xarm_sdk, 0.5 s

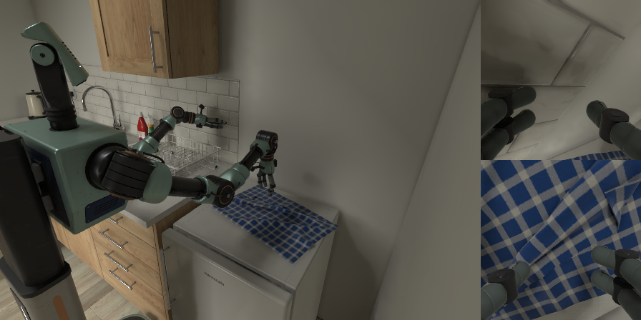R 660 -314 103, 6 -4 -100, 57 82 0, 52, tips 0 -35 145, 12 34 147, -12 34 146. L 805 50 302, 73 -63 -25, -49 -75 45, 43, tips 0 31 145, 12 -29 147, -12 -30 147. Camera -232 -759 683, 76 50 -41, 56 -83 2
right.set_servo_cartesian([660.3, -314.4, 103.2, 179.7, 4.1, 145.2])
right.set_gripper_position(349)
right.move_thumb(0.0, -35.2, 145.4)
right.move_index(11.5, 33.7, 146.5)
right.move_middle(-11.5, 33.8, 146.5)
left.set_servo_cartesian([804.8, 50.0, 302.1, 118.8, -59.3, 23.9])
left.set_gripper_position(289)
left.move_thumb(0.0, 30.7, 145.4)
left.move_index(11.5, -29.0, 146.5)
left.move_middle(-11.5, -29.6, 146.7)

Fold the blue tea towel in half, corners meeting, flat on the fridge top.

right.set_servo_cartesian([663.2, -235.4, 75.0, 180.1, 0.0, 127.8])
right.set_gripper_position(353)
right.move_index(11.5, 34.4, 146.5)
right.move_middle(-11.5, 34.0, 146.5)
left.set_servo_cartesian([804.8, 49.9, 302.0, 118.8, -59.3, 23.9])
left.set_gripper_position(288)
left.move_thumb(0.0, 31.5, 145.3)
left.move_index(11.5, -29.3, 146.6)
left.move_middle(-11.5, -30.3, 146.7)
